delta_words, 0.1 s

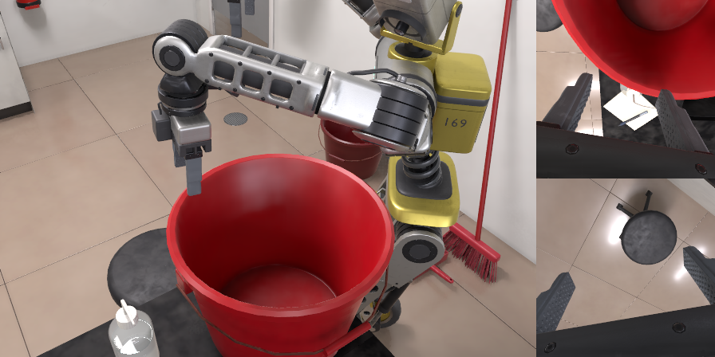R -50 424 1031, 0 100 0, -19 0 -98, 110. L -125 503 617, -6 100 -3, 39 0 -92, 65. Camera 1725, 0 64 77, 100 -1 0

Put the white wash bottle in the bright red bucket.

R right 0 tipaway 0 L left 39 down 28 near 28 tipnear 1 ccw 11 tipleft 1
